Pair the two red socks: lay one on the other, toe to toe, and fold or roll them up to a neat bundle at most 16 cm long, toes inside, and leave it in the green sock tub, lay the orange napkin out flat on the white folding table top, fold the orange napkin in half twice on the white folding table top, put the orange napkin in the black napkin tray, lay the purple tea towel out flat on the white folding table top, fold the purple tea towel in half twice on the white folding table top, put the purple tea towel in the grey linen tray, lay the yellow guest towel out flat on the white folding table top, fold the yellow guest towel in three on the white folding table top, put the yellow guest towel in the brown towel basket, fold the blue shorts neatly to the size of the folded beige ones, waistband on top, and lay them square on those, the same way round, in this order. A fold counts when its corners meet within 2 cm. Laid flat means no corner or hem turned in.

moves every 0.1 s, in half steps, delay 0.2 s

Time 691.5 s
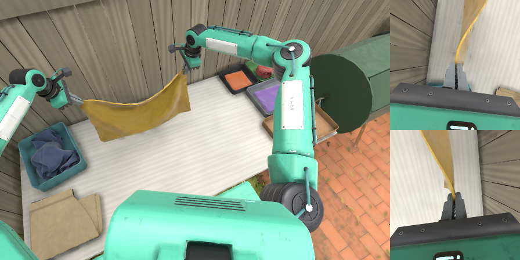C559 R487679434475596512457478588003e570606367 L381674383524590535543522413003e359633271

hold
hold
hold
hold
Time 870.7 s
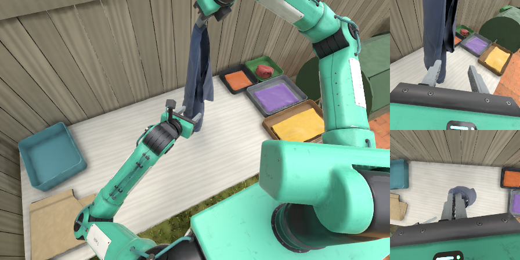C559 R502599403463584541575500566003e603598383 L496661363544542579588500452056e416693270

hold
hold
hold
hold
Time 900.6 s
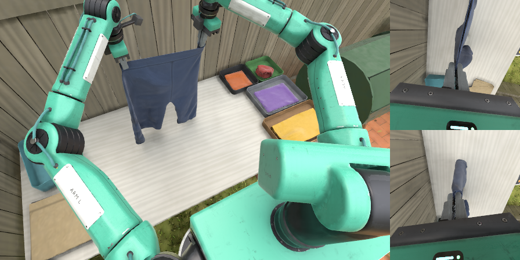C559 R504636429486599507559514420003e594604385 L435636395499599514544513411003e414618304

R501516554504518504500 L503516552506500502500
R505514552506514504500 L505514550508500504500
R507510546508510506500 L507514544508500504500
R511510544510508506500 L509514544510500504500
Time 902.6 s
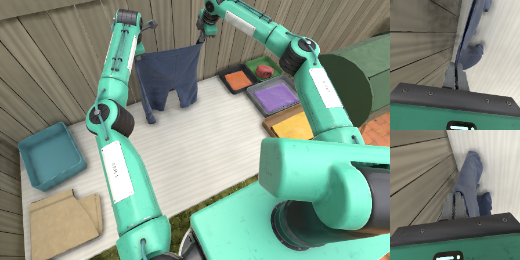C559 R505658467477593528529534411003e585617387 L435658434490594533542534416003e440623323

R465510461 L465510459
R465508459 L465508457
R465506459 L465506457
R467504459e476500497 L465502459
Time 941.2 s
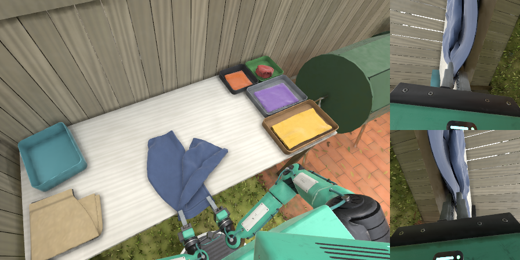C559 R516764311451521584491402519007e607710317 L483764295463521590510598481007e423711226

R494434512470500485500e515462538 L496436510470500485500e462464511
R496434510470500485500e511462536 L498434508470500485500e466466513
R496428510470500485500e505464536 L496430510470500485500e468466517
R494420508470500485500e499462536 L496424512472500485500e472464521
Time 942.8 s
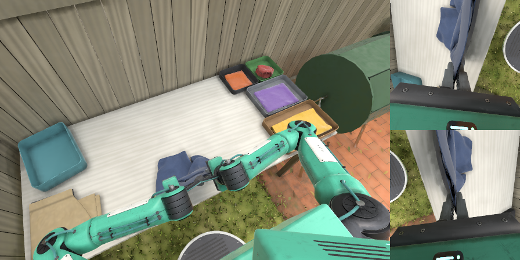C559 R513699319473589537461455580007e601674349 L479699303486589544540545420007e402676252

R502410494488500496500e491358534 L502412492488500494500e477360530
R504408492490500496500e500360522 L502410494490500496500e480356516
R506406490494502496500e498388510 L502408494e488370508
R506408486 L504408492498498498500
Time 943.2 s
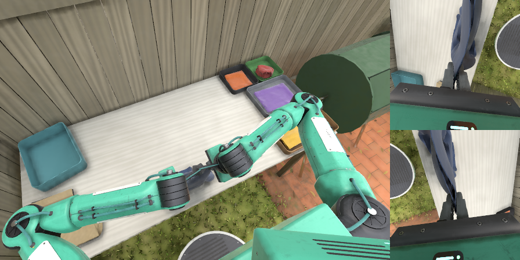C559 R513680318477592530459463583007e596646359 L479680302490592537541538417007e397648262

R504410486498500500500e502406498 L506408492e498398494
R502410490e506406494 L506408494e502404492
R504408490e510410488 L504406492e504422490
R504414488e512416486 L504414490e502420480
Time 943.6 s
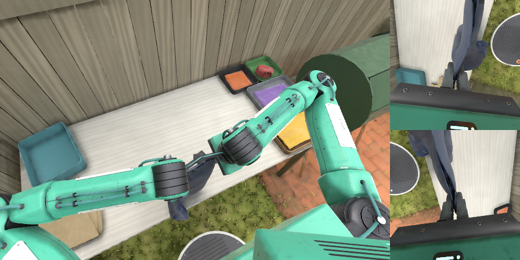C559 R514661316479594528459466584007e595624360 L480661300491593534542535416007e396623263

R504446492e510446488 L502446492e500440480
R502480496 Le500478490
R500498500
hold
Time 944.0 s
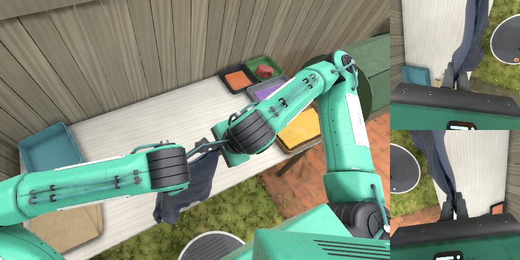C559 R514644315478594528459466584007e597607357 L481645299491593534542535416007e397606259

hold
hold
R502498492 L502496494
L502496494
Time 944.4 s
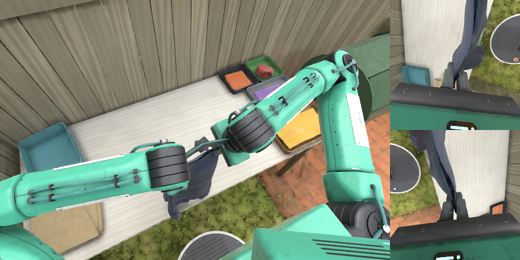C559 R514644315478594527459466584007e597607357 L480645299491594534542535416007e397606259

hold
hold
hold
hold
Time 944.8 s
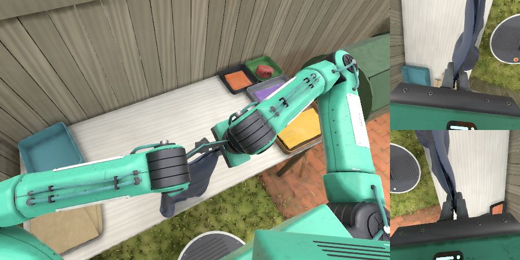C559 R514644314478594527459466584007e597607357 L481645299491593534542535416007e397606259

hold
hold
hold
hold
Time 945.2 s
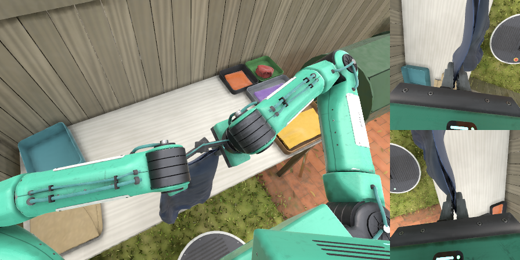C559 R514644315478594527459466584007e597607357 L481645299491594534542535416007e397606259

hold
hold
hold
B498500500
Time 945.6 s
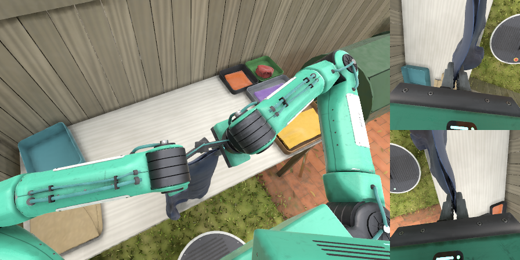C559 R514644315478594527459466584007e597607357 L481645299491594534542535416007e397606259

B487500500
B472500499
B460500498
B456500498
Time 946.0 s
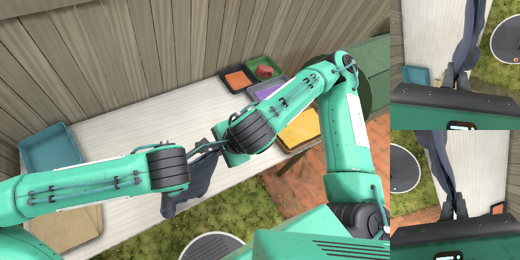C559 R515645314479594527459466585007e598607355 L481645298491594534542534416007e398606257

B459500499
B473500499
hold
hold
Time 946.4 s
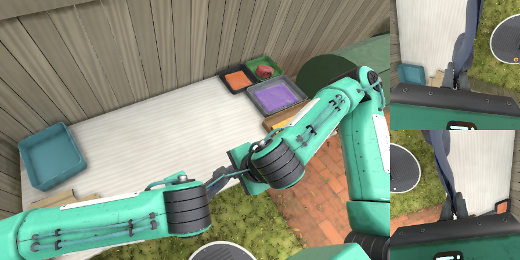C559 R524644295478593528459465584007e606606340 L491644280491593535541536416007e406605243

hold
hold
hold
hold
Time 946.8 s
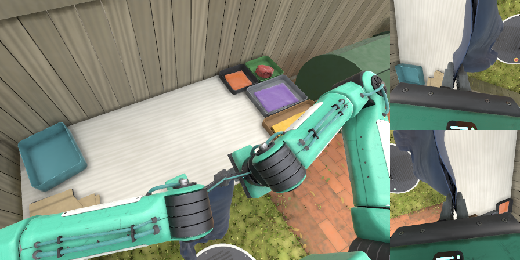C559 R524645297479594527459466585007e607607338 L490645282491594534542534416007e406606241

hold
hold
hold
hold
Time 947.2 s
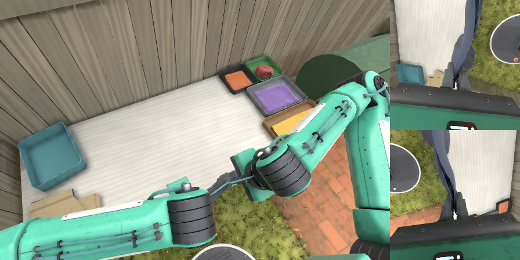C559 R525644294478594528459465584007e607606337 L491644279491593535541535416007e407606241

hold
hold
hold
hold
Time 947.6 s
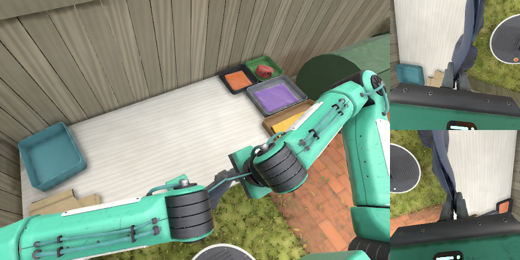C559 R524644296479594527459466585007e607607338 L491645280491594534542535416007e407606241

hold
hold
hold
hold
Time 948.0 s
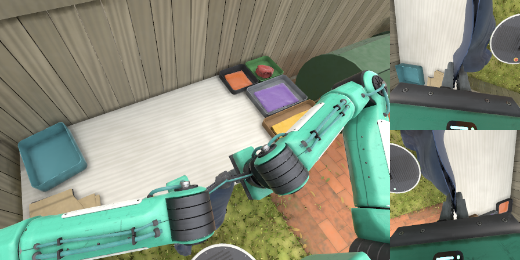C559 R525644295479594527459466585007e607607338 L491645280491594534541535416007e407606241

hold
hold
hold
hold
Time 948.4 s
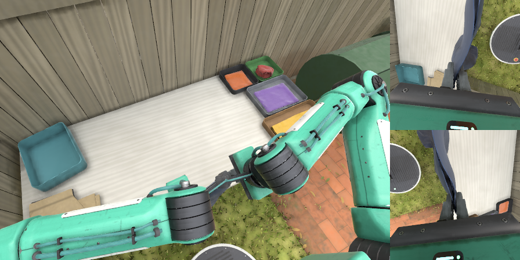C559 R525644295479594527459466585007e607607338 L491645280491594534541535416007e407606241

hold
hold
hold
hold
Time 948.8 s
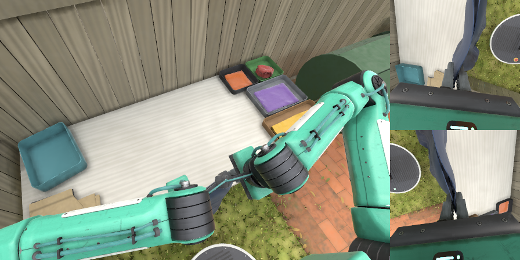C559 R524644295479594527459466585007e607607338 L491645280491594534541535416007e407606241

hold
hold
hold
hold
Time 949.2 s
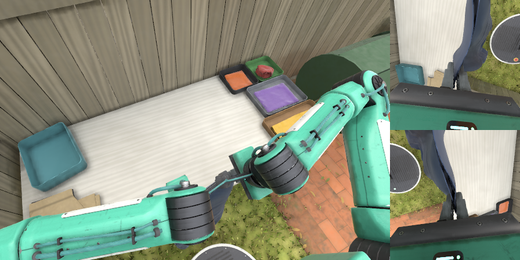C559 R525644295479594527459466585007e607607338 L491645280491594534541535416007e407606241

hold
hold
hold
hold
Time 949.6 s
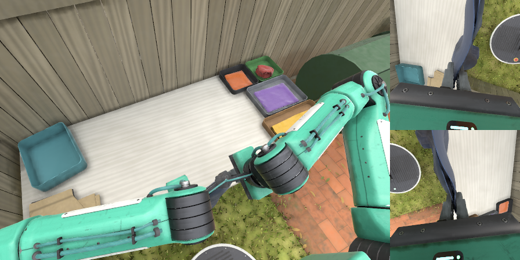C559 R525644295479594527459466585007e607607338 L491645280491594534541535416007e407606241

hold
hold
hold
hold
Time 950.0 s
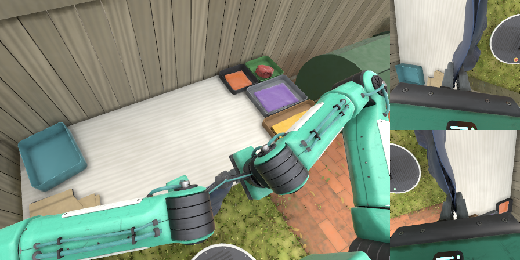C559 R525644295479594527459466585007e607607338 L491645280491594534541535416007e407606241

hold
hold
R502502498 L502502498
R502514498e502518500 L502514498e498518500
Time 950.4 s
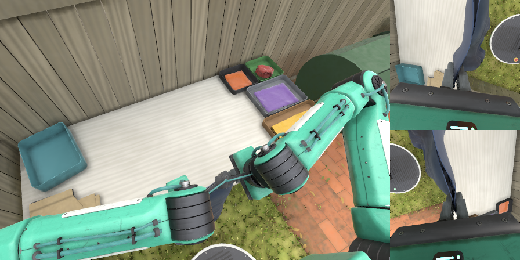C559 R525644295479594527459466585007e607607338 L491645280491594534541535416007e407606241

R500530496e500534500 L502530496e498534498
R500542498e500548500 L500542496e498548498
R500550498e500552502 L500550498e498552500
R502550498e502550502 L500548498e498550500
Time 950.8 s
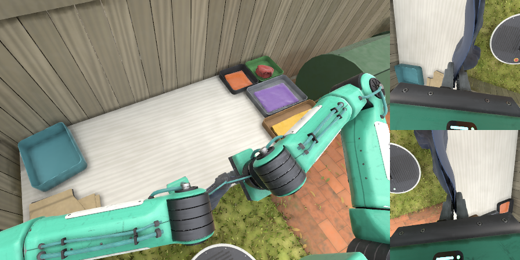C559 R525648295479594527459466585007e607610338 L491648280491594534541535416007e407609241

R502542496e502546502 L502542496e498546500
R502536496e502542500 L502536496e500542500
R502538496e500544500 L502538496e500544500
R500538498e502544500 L500536498e498542498
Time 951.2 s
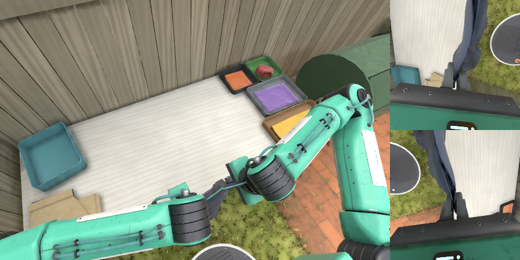C559 R525659295479594527459466585007e607620338 L491659280491594534541535416007e406619241

R500538498e502544500 L500538498e498542498
R500536498e502542500 L502536498e500542500
R502530498e502540500 L502530498e500540500
R502516498e502528498 L502516498e500528498
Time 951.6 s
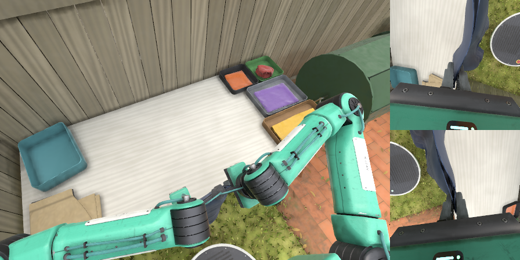C559 R524667295479594527459466585007e607629338 L491668280491594534541535416007e406628241

hold
hold
hold
hold
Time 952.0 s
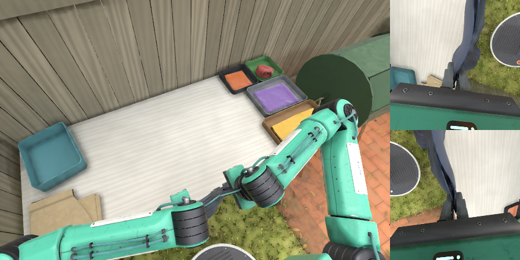C559 R525672295479594528459466585007e607634337 L491672280491594534541535416007e407634241

hold
hold
hold
hold
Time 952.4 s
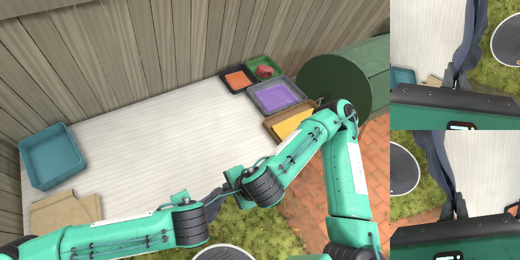C559 R525672295479594528459466585007e607634337 L491672280491594534541535416007e407633241

hold
hold
hold
hold
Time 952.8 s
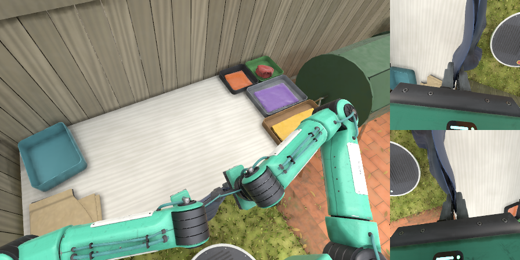C559 R525672295479594528459466585007e607634337 L491672280491594534541535416007e407633241

hold
hold
hold
hold
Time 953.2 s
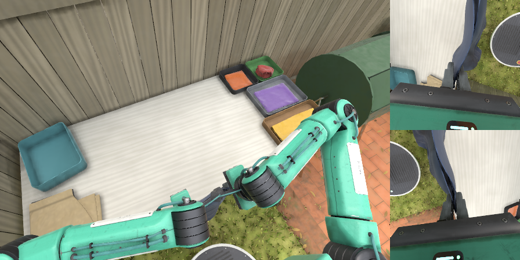C559 R525672295479594527459466585007e607634337 L491672280491594534541535416007e407633241

hold
hold
hold
hold
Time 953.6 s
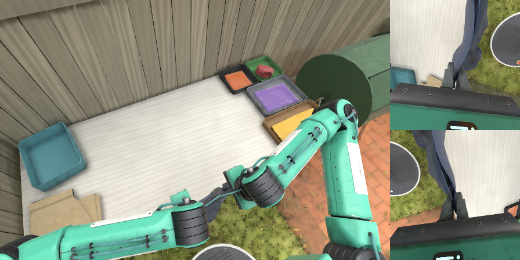C559 R525672295479594527459466585007e607634337 L491672280491594534541535416007e407633241

hold
R500536498496500498500 L500536496496500498500
R498574500494500496500 L500574496494500496500
R496592504492500496500 L498592500492500496500
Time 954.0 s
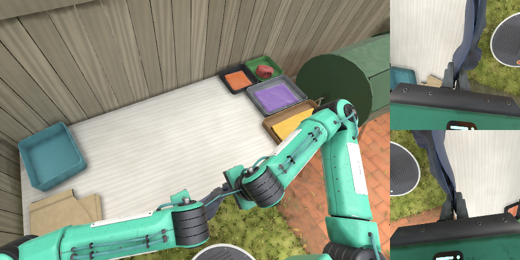C559 R525672295479594527459466585007e607634337 L491672280491594534541535416007e407633241

R494588504492500498500 L498586502492500496500
R498590500492498496500 L500586498490500496500
R500588498492498496500 L500582494490500496500
R500586500490500496500 L500582498490500496500
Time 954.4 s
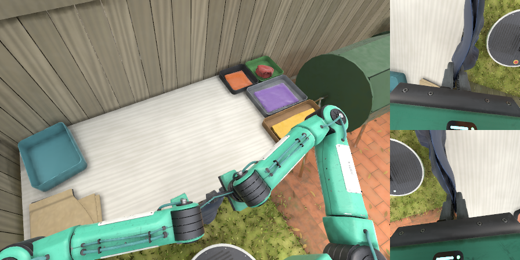C559 R523690296481596522458472586007e607646340 L490690280494596529542529414007e405646242

R500584504488500496500e514554498 L498582502490500496500e492550494
R500584506488500496500e512550496 L496584504490500494500
R498582504490500496500 L498582504490500494500
R498582502490500494500 L498582500490500494500
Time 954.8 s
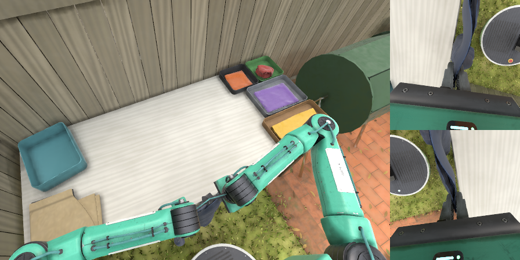C559 R523709297485598515457480588007e608659340 L490708280497598521543520412007e404658241

R498582506488500494500 L498582500490500494500
R496586510486500494500 L496586506486500494500
R494588516484500494500 L496588510484500492500e504544492
R492590518484500494500 L496586514484500492500
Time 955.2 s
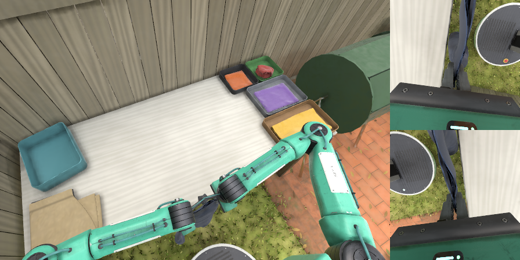C559 R522727298489599507456489589007e610670339 L489727281501599513544512411007e403669239

R492592518484500492500 L494584518484500492500
R492574518484500492500 L492570522486500492500
R490552522486500494500 L485550526486500492500
R488540522486500494500 L487540526486500494500
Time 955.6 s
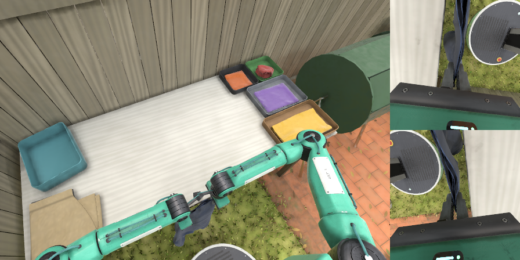C559 R521747302495600494456503590007e610681337 L488746285507600501544498410007e404679238

R487538524486500494500 L487538526486500494500
R485532530486502494500 L485532532486500492500
R483524534486502494500e474506499 L479524538486500492500
R481520538486500494500 L479518540486500494500
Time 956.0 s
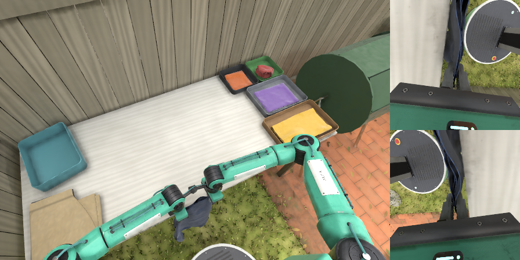C559 R518758307500599483456515589007e607686336 L485757290512599490544486411007e407684239

R481518540486500494500 L479516540488500494500
R483512540490500496500 L479512540490500494500
R483506540494500496500 L481506540494500496500
R481502540496500498500 L479502540496500498500
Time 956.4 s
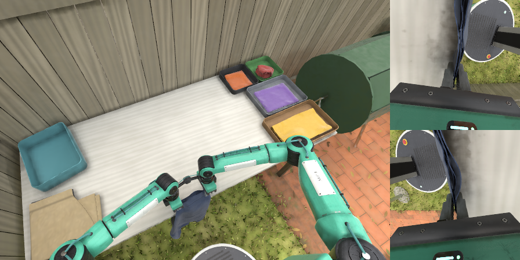C559 R514763315505596473458527587007e602688336 L481762299518596479542474413007e410687243

R479502540496500498500 L479502542496500498500e521496526
R479502540496500498500 L479504542496500498500
R481502540496500498500 L481504540496500498500
R489502524 L487502524
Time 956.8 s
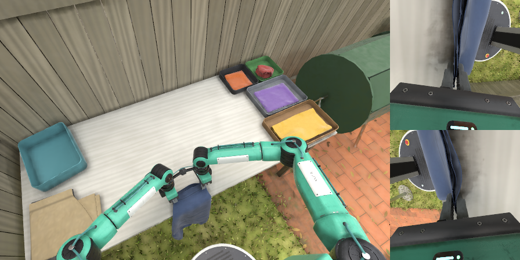C559 R510764324507594468458532585007e596689335 L476763308521594475541468415008e414688247

R496500508
hold
hold
hold
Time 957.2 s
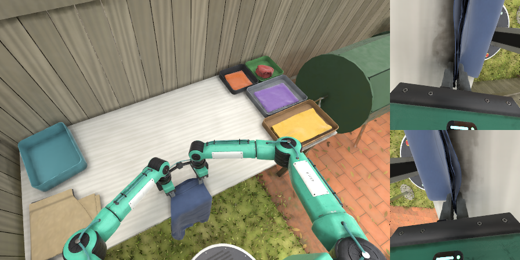C559 R507765330508594466459534584007e592689335 L474764313522594472541465416008e417688250

hold
R500498502
R500498502
hold
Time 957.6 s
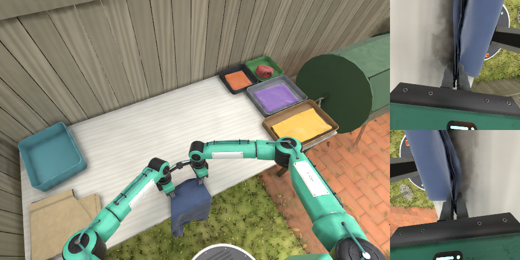C559 R507765330508594466459534584007e592689335 L474764313522594473541466415008e417688250

hold
hold
hold
hold
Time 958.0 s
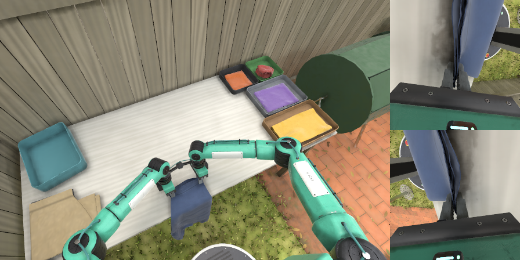C559 R507765330508594466459534584007e592689335 L474764313522594473541466415008e417688250

hold
hold
hold
hold
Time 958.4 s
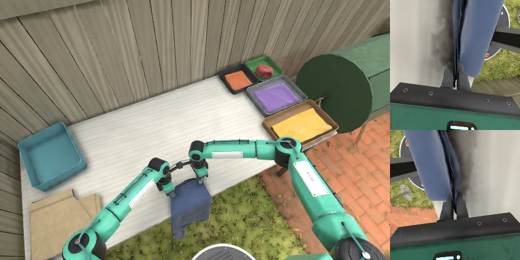C559 R507765330508594466459534584007e592689335 L474764313522594473541466415008e417688250

hold
hold
hold
hold
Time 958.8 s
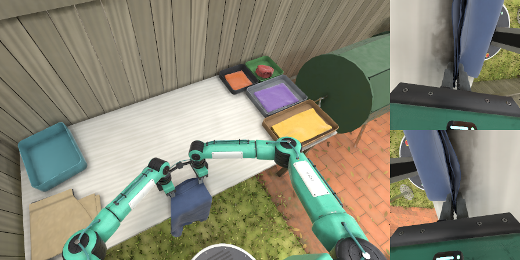C559 R507765330508594466459534584007e592689335 L474764313522594473541466415008e417688250

hold
hold
hold
hold
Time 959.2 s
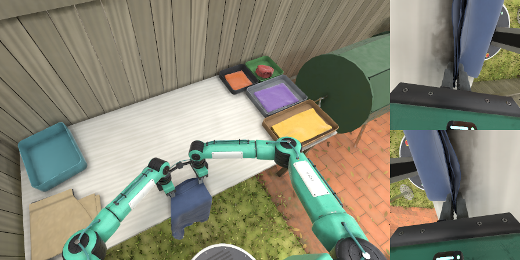C559 R507765330508594466459534584007e592689335 L474764313522594473541466415008e417688250

hold
hold
hold
hold
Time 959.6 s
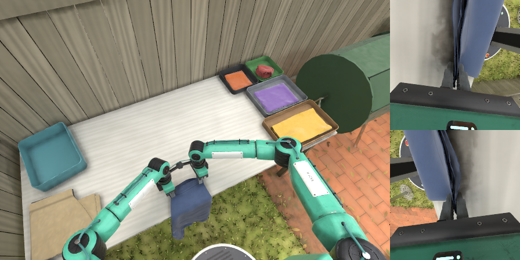C559 R507765330508594466459534584007e592689335 L474764313522594473541466415008e417688250

hold
hold
hold
hold
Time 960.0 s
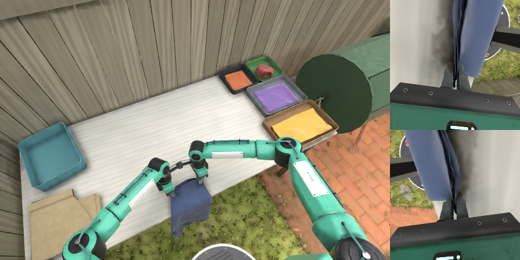C559 R507765330508594466459534584007e592689335 L474764313522594473541466415008e417688250

hold
hold
hold
hold
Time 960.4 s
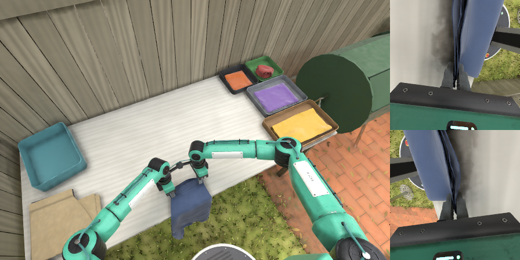C559 R507765330508594466459534584007e592689335 L474764313522594473541466415008e417688250

hold
B501500500
B506500500
B515500500
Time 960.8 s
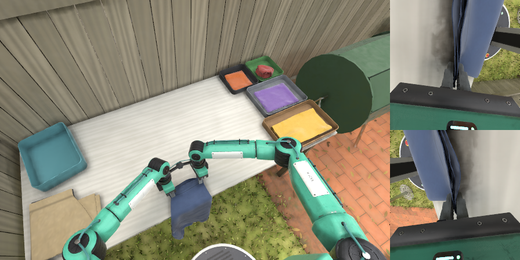C559 R507765330508594466459534584007e592689335 L474764313522594473541466415008e417688250

B525500501
B533500501
B540500501
B545499501
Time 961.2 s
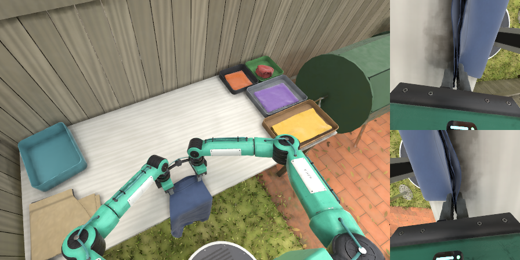C559 R505764335508594467458534584007e589689340 L471764318521594473541466415008e414688255

B550499501
B552500501
B552500501
B551500501
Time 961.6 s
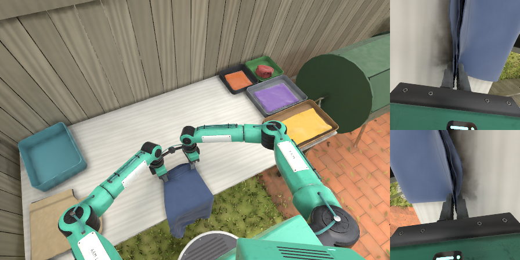C559 R496765352508594466458534584007e580689357 L462764335522594473541466416008e406688272

B548500501
R502496498500500500500 L502496498 B544500501
B538499501
B530499500
